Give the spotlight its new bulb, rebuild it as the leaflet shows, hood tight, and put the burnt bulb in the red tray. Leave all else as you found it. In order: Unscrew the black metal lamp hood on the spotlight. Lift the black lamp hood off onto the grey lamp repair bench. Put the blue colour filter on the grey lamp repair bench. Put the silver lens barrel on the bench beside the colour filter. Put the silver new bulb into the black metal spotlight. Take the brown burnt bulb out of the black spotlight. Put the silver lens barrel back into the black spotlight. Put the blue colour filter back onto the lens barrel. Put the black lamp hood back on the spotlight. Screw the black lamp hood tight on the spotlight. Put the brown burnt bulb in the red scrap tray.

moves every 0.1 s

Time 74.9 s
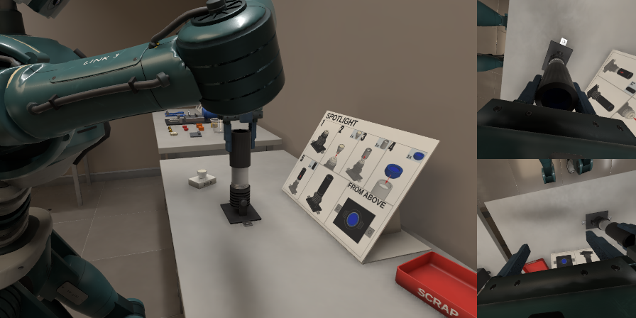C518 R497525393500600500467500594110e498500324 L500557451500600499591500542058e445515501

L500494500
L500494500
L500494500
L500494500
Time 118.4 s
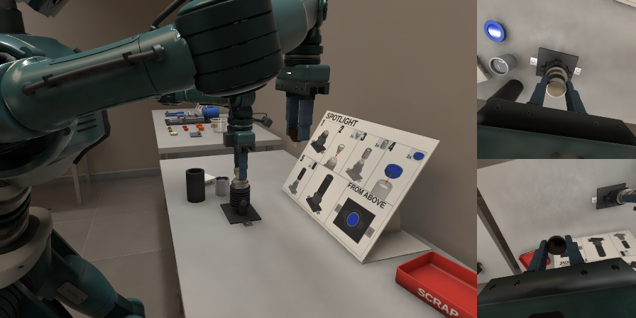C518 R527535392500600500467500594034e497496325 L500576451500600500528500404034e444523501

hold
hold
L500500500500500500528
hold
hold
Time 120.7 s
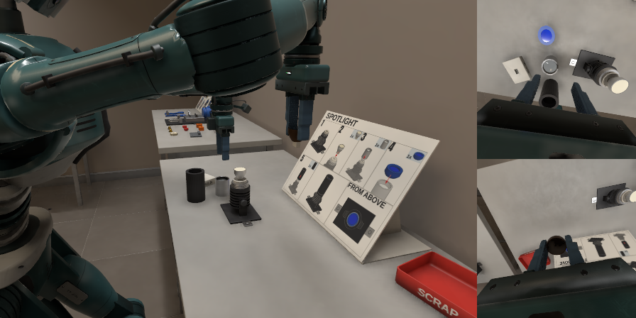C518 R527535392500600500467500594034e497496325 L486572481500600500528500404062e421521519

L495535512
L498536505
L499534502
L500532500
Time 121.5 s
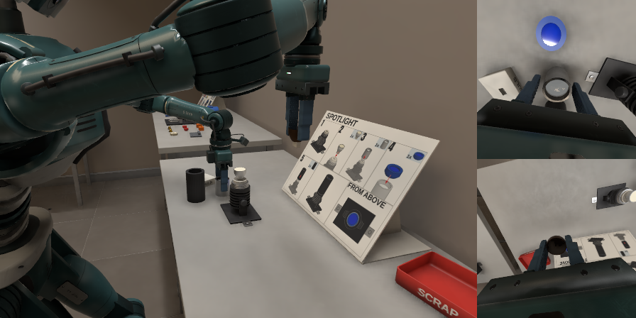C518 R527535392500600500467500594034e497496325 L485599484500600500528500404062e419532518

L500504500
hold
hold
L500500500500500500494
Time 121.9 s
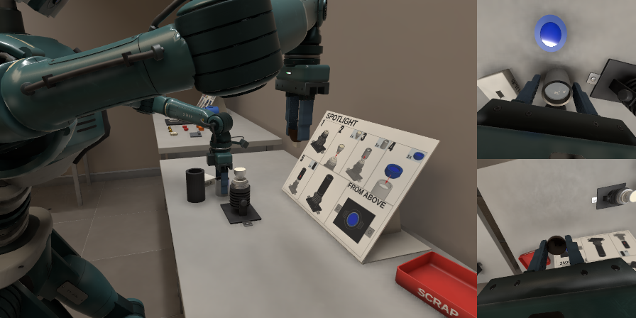C518 R527535392500600500467500594034e497496325 L485600484500600500528500404062e419532518

hold
L500500500500500500494
L500500500500500500494
L500499500500500500494
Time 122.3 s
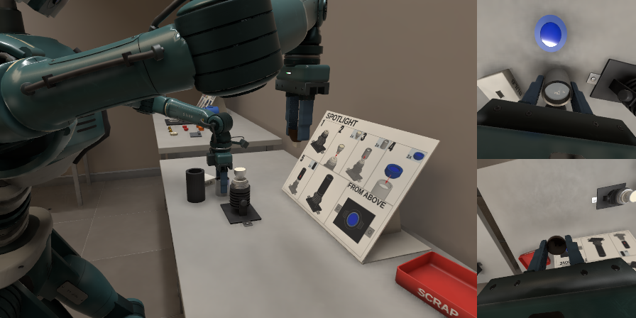C518 R527535392500600500467500594034e497496325 L485600484500600500528500404047e419532518

L500499500500500500494
L500500500500500500494
L500500500
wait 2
L500491499
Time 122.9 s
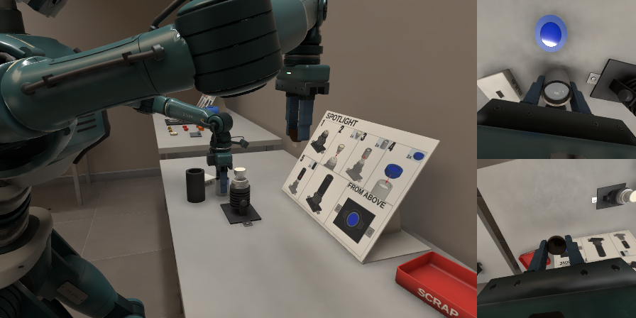C518 R527535392500600500467500594034e497496325 L485600484500600500528500404047e419532518

L500483499e501490502
L500477500
L500474500
L500471500
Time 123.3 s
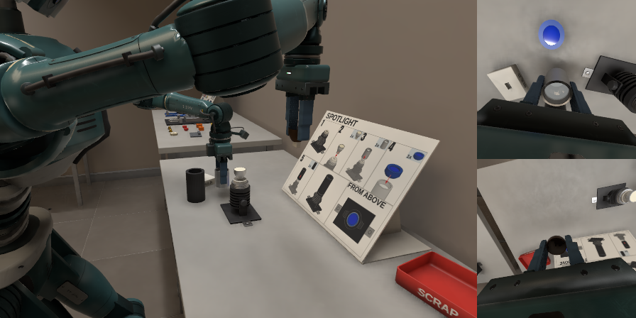C518 R527535392500600500467500594034e497496325 L485591484500600500528500404047e419528519

L500469501
L501467500
L501466499
L502465497
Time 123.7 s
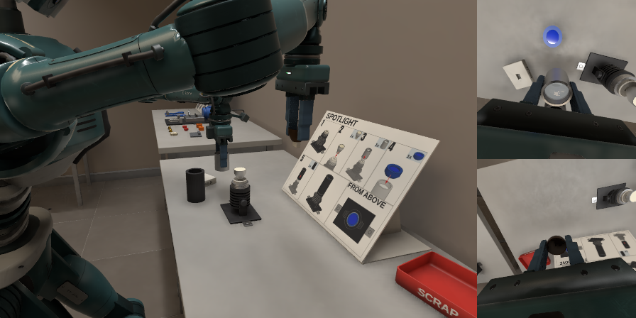C518 R527535392500600500467500594034e497496325 L485577484500600500528500404047e419523520

L503464494
L506467487
L509472481
L512480475
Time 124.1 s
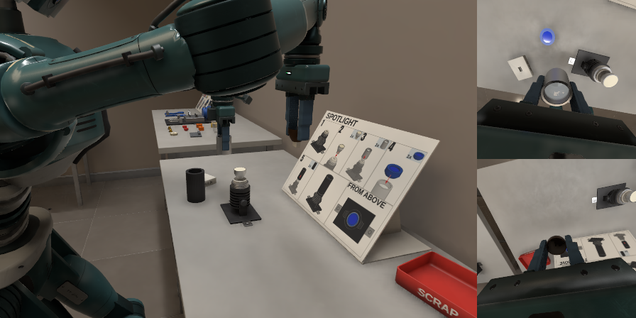C518 R527535392500600500467500594034e497496325 L488562479500600500528500404047e424517518

L513487470
L513493468
L513497468
L513500468e522495482
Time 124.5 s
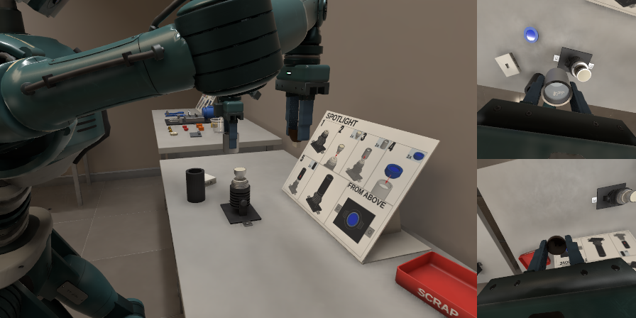C518 R527535392500600500467500594034e497496325 L493559465500600500528500404047e435516511

L512501470e520495482
L511502473e517501483
L509505477e515502485
Re500502499 L506511485e509505490
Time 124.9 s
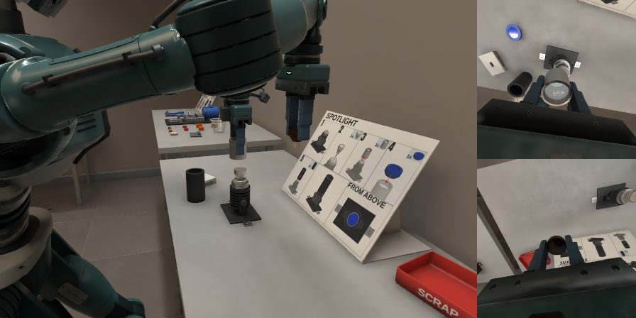C518 R527535392500600500467500594034e497496325 L498560453500600500528500404047e443515503

L503514493
L500509498
hold
L500500500
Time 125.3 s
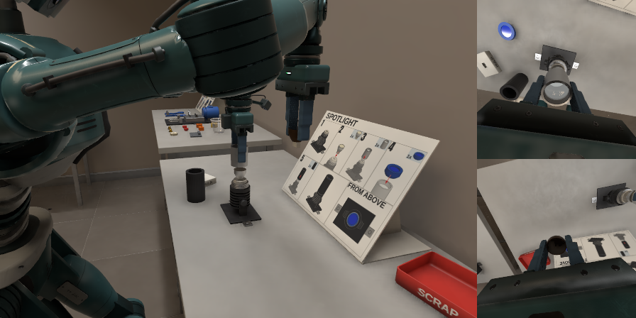C518 R527535392500600500467500594034e497496325 L499564451500600500528500404047e444517502

hold
hold
L501502499
L502503498
L502505498
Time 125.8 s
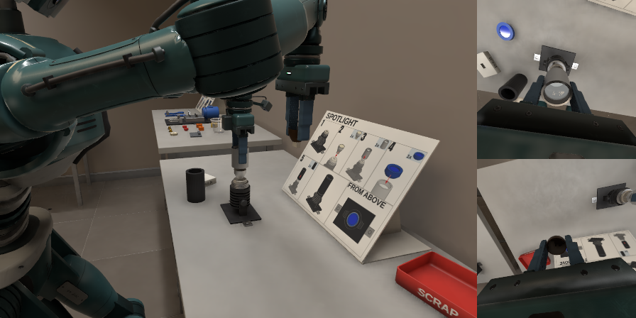C518 R527535392500600500467500594034e497496325 L499565451500600500528500404047e444518501

L501506499
L500506500
L500505500
L500505500
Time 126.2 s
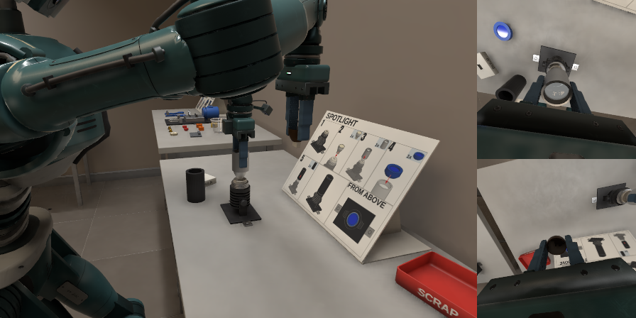C518 R527535392500600500467500594034e497496325 L500568451500600500528500404047e444519501

L500506500
L500506500
L501505500
L501505500
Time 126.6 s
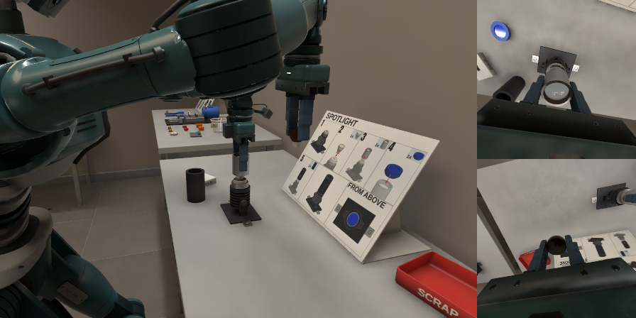C518 R527535392500600500467500594034e497496325 L500570451500600500528500404047e444520501

L500505500
L500505500
L500504500
L500504500
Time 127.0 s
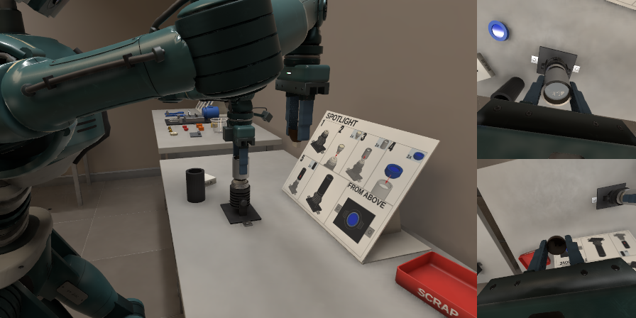C518 R527535392500600500467500594034e497496325 L500572451500600500528500404047e444521501

L500503500
L500502500
hold
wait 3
L499500501
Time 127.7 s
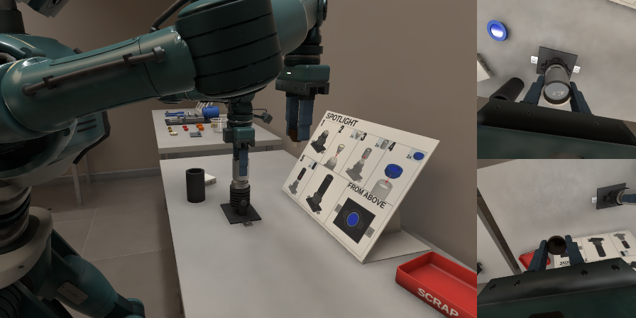C518 R527535392500600500467500594034e497496325 L500573451500600500528500404047e444522501

L498501501
L499501500
L500501499
L500502499
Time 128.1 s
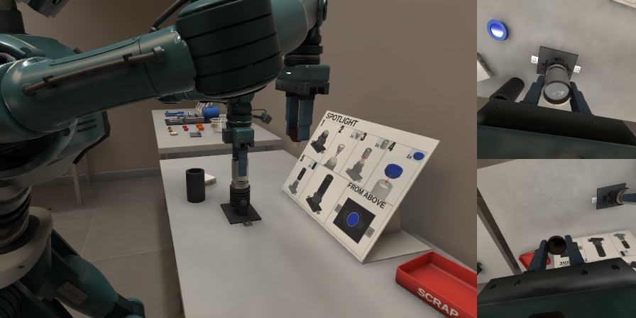C518 R527535392500600500467500594034e497496325 L499574451500600500528500404047e444522501

L500503500
L500503500
L500502500
L500502500
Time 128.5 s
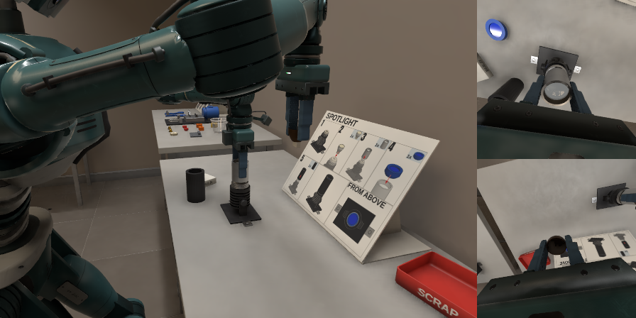C518 R527535392500600500467500594034e497496325 L499575451500600500528500404047e444522501

L500503500
L500503500
L500503500
L500503500
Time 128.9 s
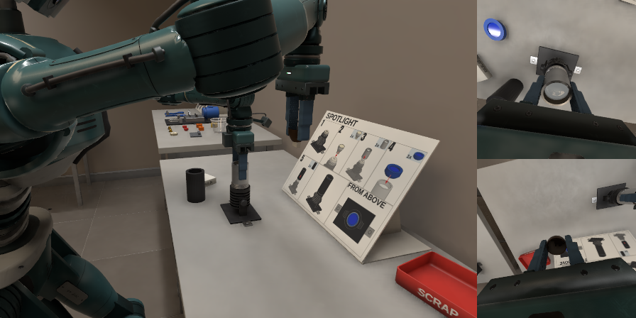C518 R527535392500600500467500594034e497496325 L499576451500600500528500404047e444523501

hold
L500500500
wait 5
L500500500500500500515
hold
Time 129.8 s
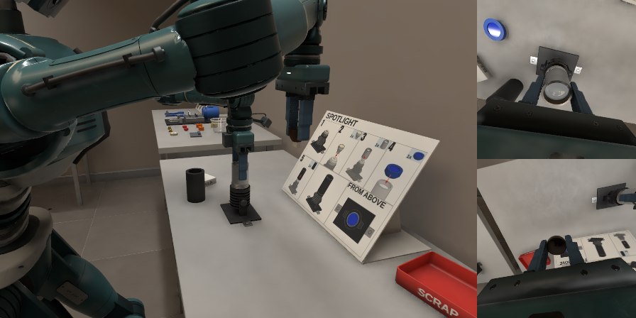C518 R527535392500600500467500594034e497496325 L499576451500600500528500404054e444523501

hold
hold
hold
hold
L500491500
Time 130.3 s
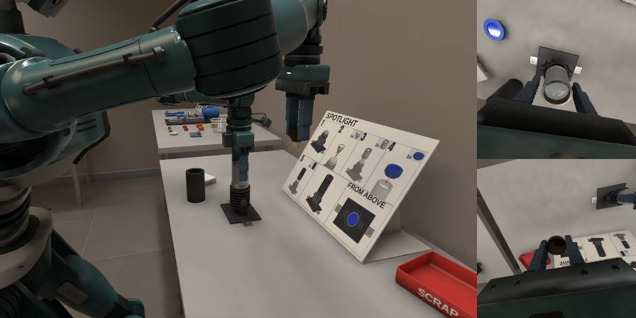C518 R527535392500600500467500594034e497496325 L499576451500600500528500404062e444523501

L500482500
L500477500
L500475501
L500474505
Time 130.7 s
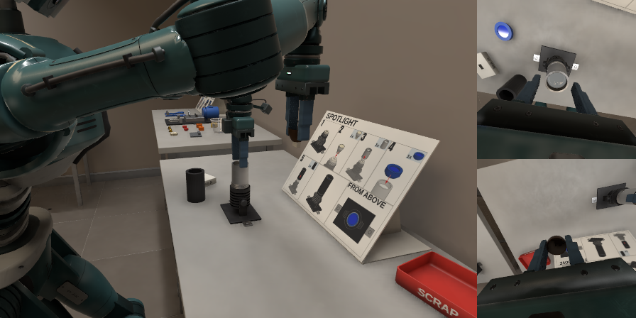C518 R527535392500600500467500594034e497496325 L499565451500600500528500404062e444519501

L499475512
L499484522
L500495531
L501502536
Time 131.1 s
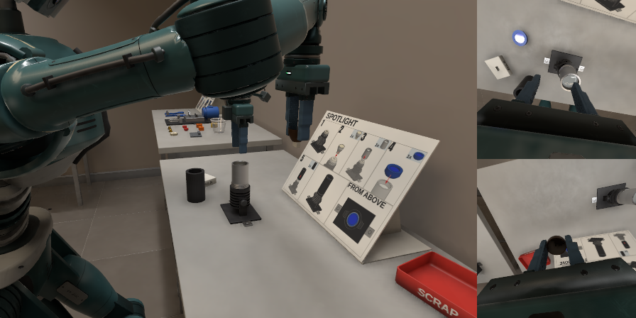C518 R527535392500600500467500594034e497496325 L499560462500600500528500404062e440515506

L502503537
L502504538
L501505539
L502508540
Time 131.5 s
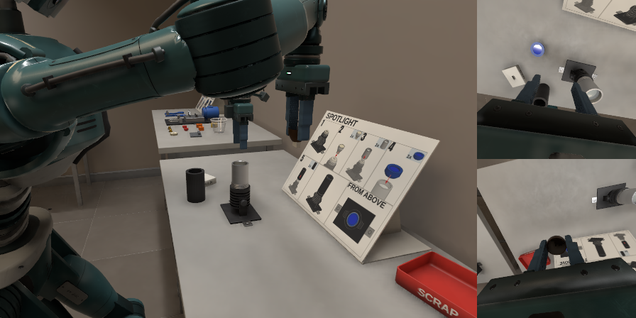C518 R527535392500600500467500594034e497496325 L500562479500600500528500404062e434516511

L502512539
L502519535
L501525530
L501531521
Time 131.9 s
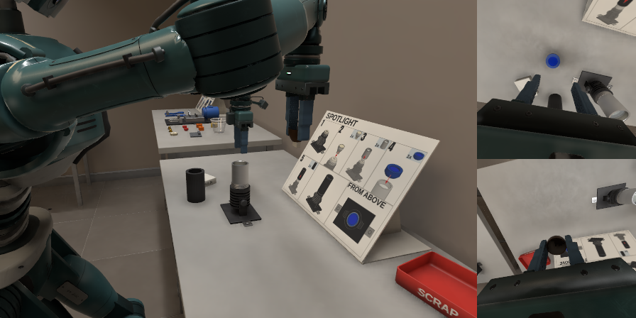C518 R527535392500600500467500594034e497496325 L500571493500600500528500404062e429519515

L501535512
L502535506
L502535502
L501534500
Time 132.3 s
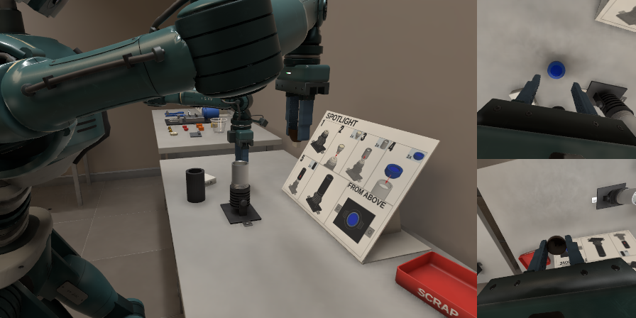C518 R527535392500600500467500594034e497496325 L501587496500600500528500404062e428526514

L500532500
L499528501
L499526501
L500523501
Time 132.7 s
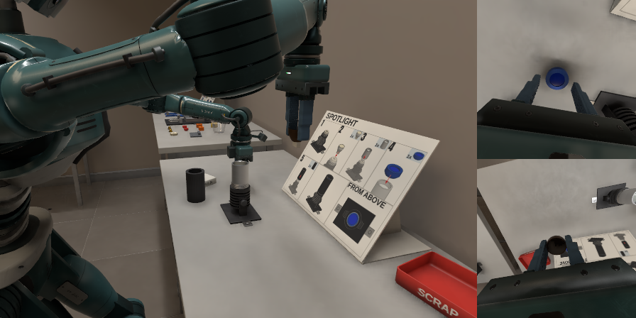C518 R527535392500600500467500594034e497496325 L501599496500600500528500404062e429531513

L500519499
L500511499
hold
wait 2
L500500500500500500496
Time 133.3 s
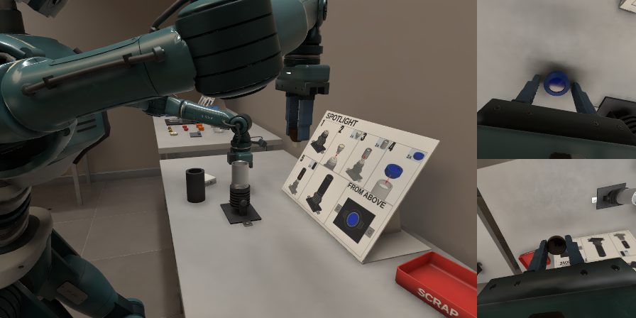C518 R527535392500600500467500594034e497496325 L501603496500600500528500404062e429534512

hold
L500500500500500500496
L500500500500500500496
hold
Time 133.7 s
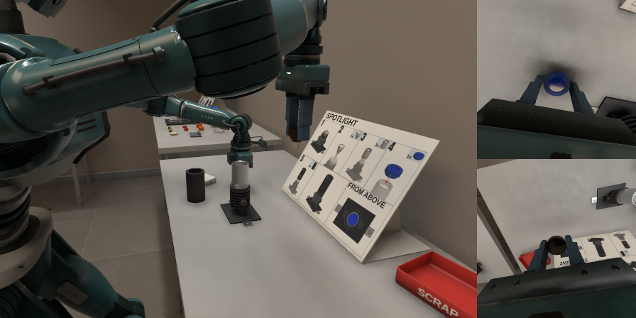C518 R527535392500600500467500594034e497496325 L501603496500600500528500404054e429534512

L500500500500500500496
hold
L500500500500500500496
hold
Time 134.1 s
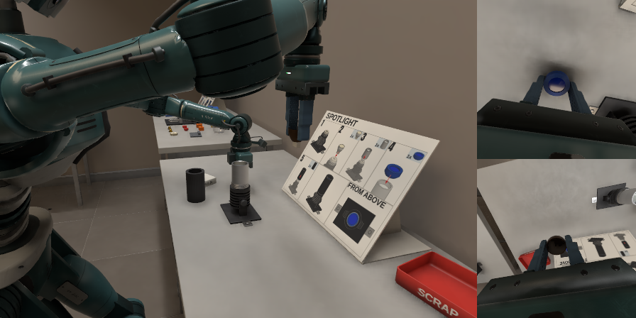C518 R527535392500600500467500594034e497496325 L501603496500600500528500404047e429534512

L500500500500500500496
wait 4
L500492500
L500483500
L500478500
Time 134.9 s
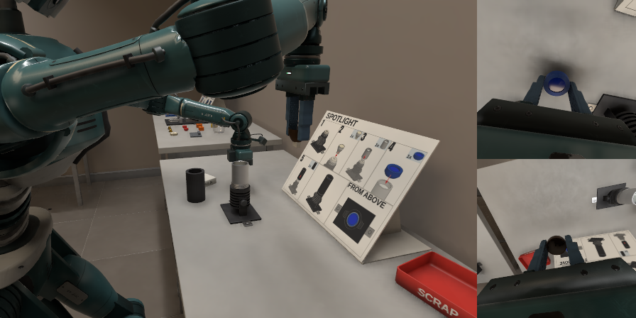C518 R527535392500600500467500594034e497496325 L501600496500600500528500404046e429532513

L500476499
L501473500
L500471501
L500469500
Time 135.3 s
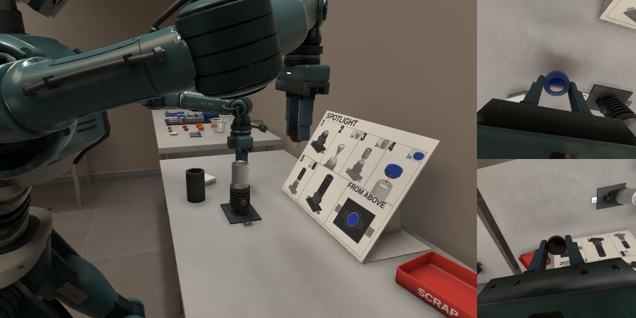C518 R527535392500600500467500594034e497496325 L501588496500600500528500404046e428527514

L500467499
L500466498
L500465498
L500464493e502483500
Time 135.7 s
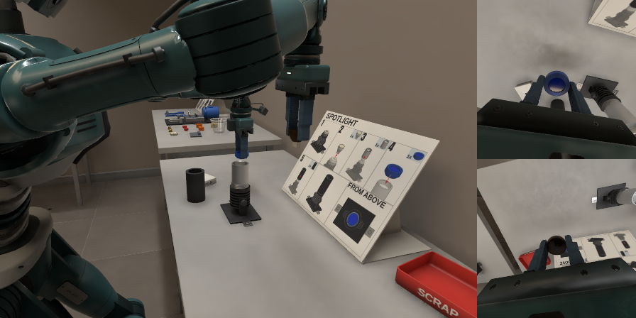C518 R527535392500600500467500594034e497496325 L501573495500600500528500404046e428521515

L500465487e505483498
L500471480e509486495
L500477474
L499484468
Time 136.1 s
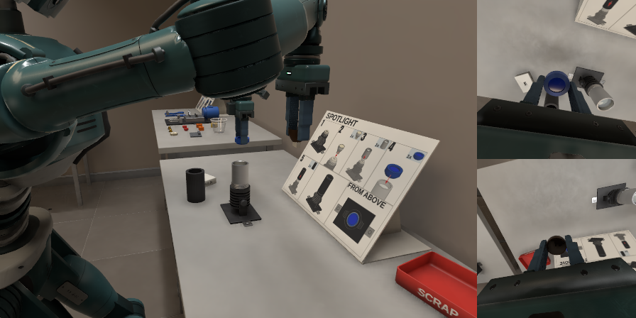C518 R527535392500600500467500594034e497496325 L501560487500600500528500404046e431515513

L498491464
L498496463
L498499464
L498499465
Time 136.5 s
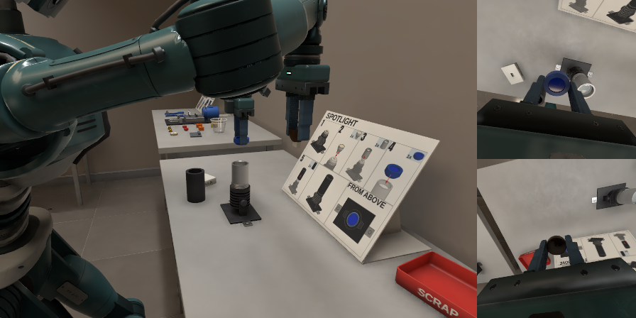C518 R527535392500600500467500594034e497496325 L500557471500600500528500404046e436514509

L498499466
L498499468
L498500470
L499503474
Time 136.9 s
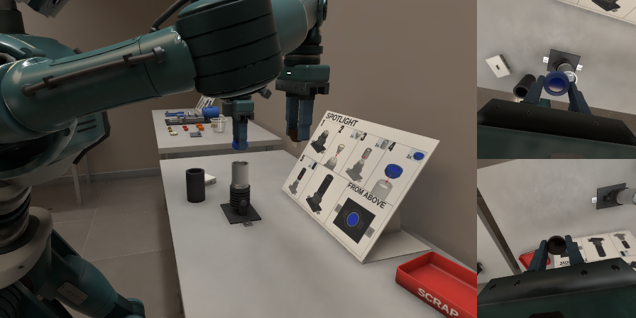C518 R527535392500600500467500594034e497496325 L499557457500600500528500404046e442514504

L499508479
L499514488
L500516495
L500512499
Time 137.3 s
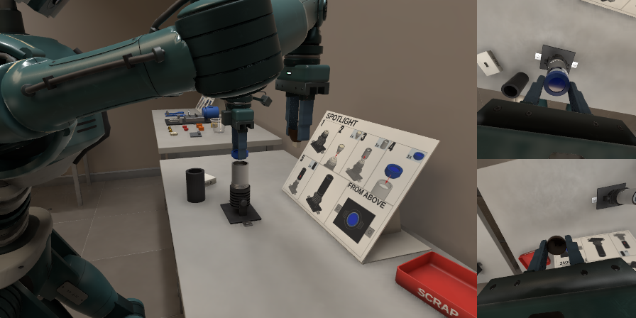C518 R527535392500600500467500594034e497496325 L499562451500600500528500404046e444517501

L500507500
hold
hold
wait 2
L501501501
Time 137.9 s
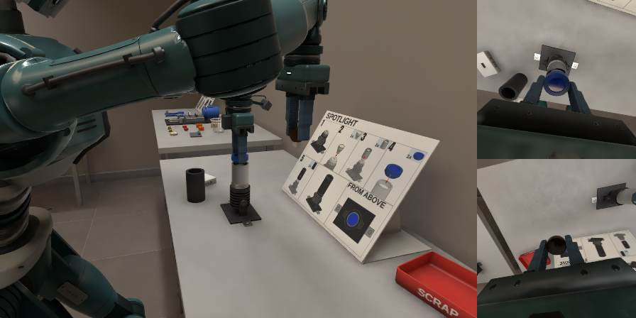C518 R527535392500600500467500594034e497496325 L499564451500600500528500404046e444518501

L501502501
L500502500
L500502500
L500503500
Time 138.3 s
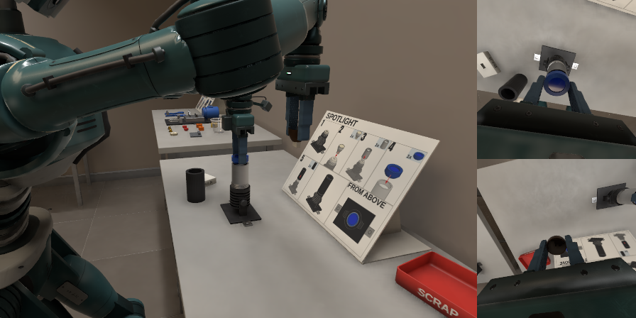C518 R527535392500600500467500594034e497496325 L499565451500600500528500404046e444518501

L500503500
L500502500
L500502500
L500503500
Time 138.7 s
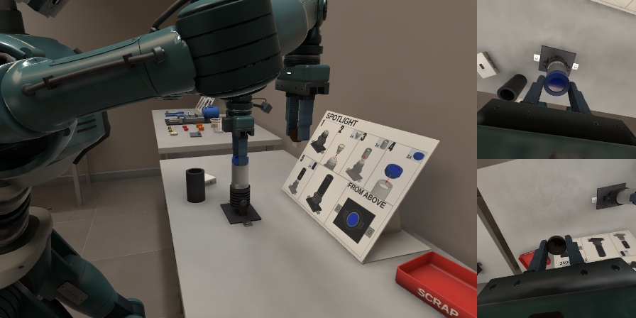C518 R527535392500600500467500594034e497496325 L499566451500600500528500404046e444519501

L500503500
L500503500
L500503500
L500500500
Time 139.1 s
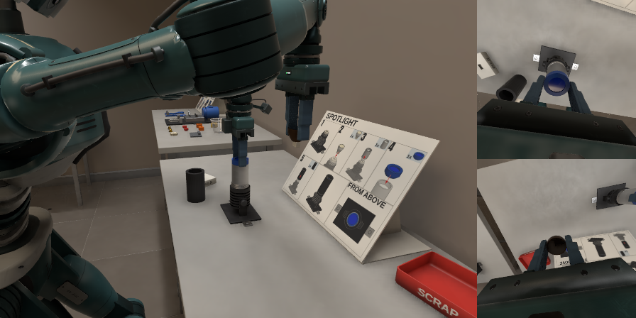C518 R526535392500600500467500594034e497496325 L499567451500600500528500404046e444519501

hold
hold
hold
hold
hold
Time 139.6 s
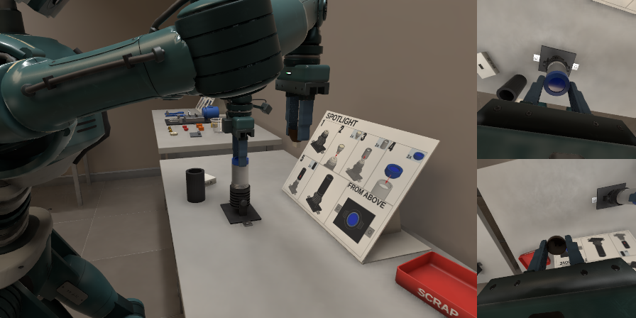C518 R527535392500600500467500594034e497496325 L499567451500600500528500404046e444519501

L500500500500500500528
hold
hold
hold
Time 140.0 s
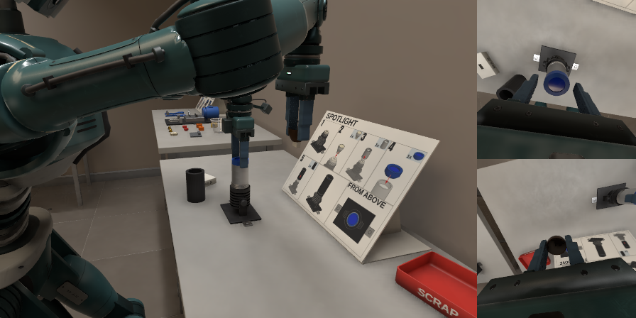C518 R527535392500600500467500594034e497496325 L499567451500600500528500404074e444519501

L500500501
hold
hold
hold
L500492499
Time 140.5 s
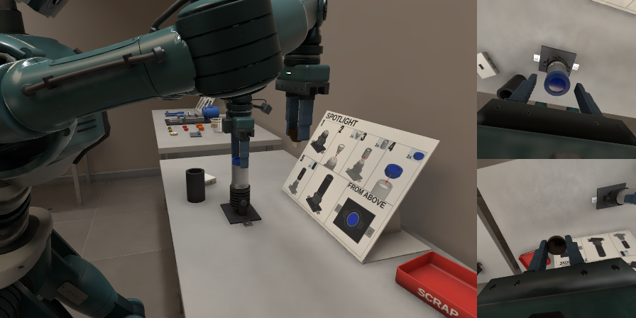C518 R527535392500600500467500594034e497496325 L499567451500600500528500404074e444519501

L499483500
L495480503
L489482508
L481489513
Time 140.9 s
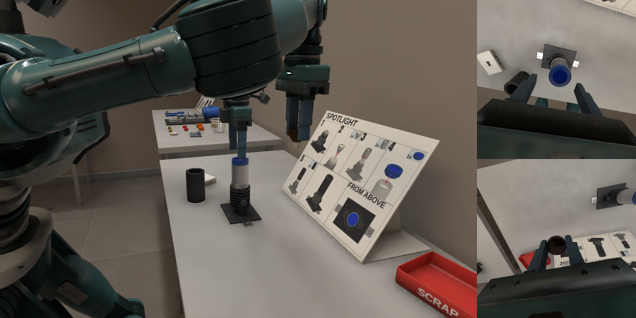C518 R527535392500600500467500594034e497496325 L497559453500600500528500404074e442516503

L475497517
L471501518
L470501518
L470501520
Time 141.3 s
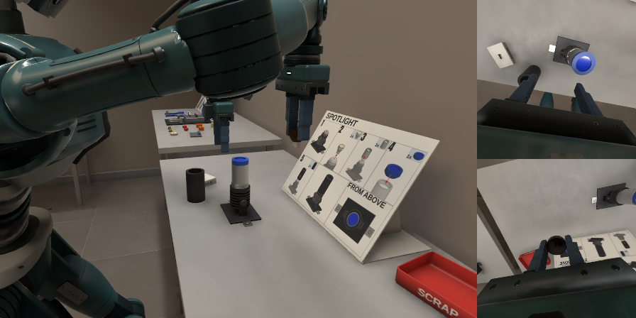C518 R527535392500600500467500594034e497497325 L485558460500600500528500404074e432516513

L469502521
L469505522
L470510521
L474519518
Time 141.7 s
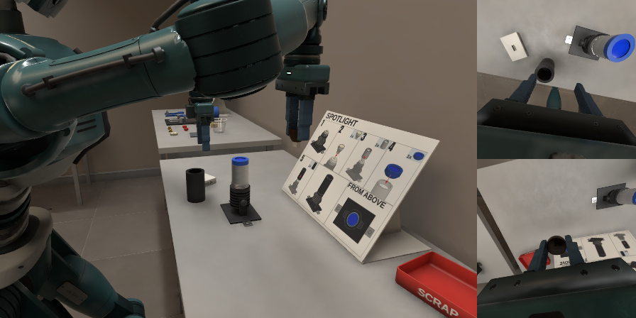C518 R527535392500600500467500594034e497497325 L471561469500600500528500404074e418518521

L480527514
L487532508
L494534503
L498534501
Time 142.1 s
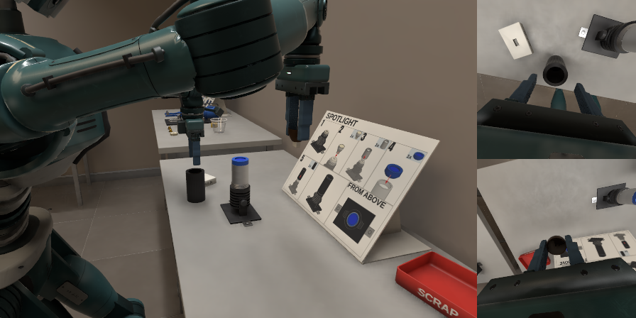C518 R527535392500600500467500594034e497496325 L465574473500600500528500404074e410523524

L500533500
L500530500
L500527500e500507499
L500523500
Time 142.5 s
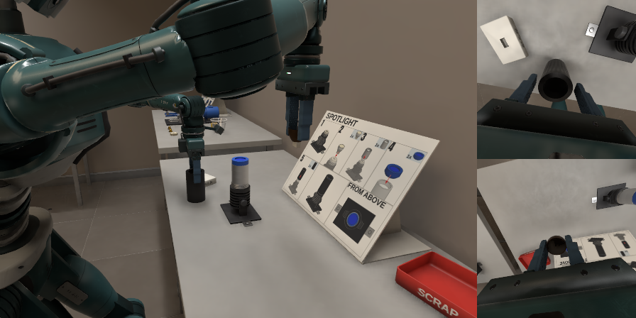C518 R527535392500600500467500594034e497497325 L465588473500600500528500404074e409528523

L500519500
L500511500
hold
L500500500
hold
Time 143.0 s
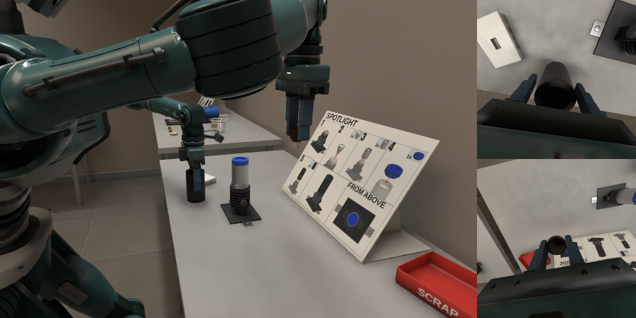C518 R527535392500600500467500594034e497497325 L465593473500600500528500404074e409529523

L500500500500500500490
hold
L499500501500500500460
L499500501500500500460
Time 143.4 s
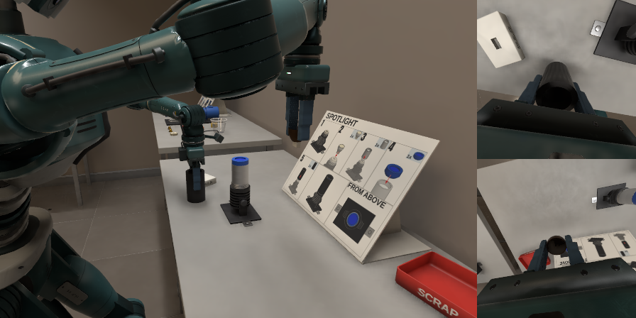C518 R527535392500600500467500594034e497497325 L465593474500600500528500404056e409529523

L500500500500500500460
L500500500500500500490
L500500500500500500490
L500500500500500500490
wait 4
L500492500
L499484501
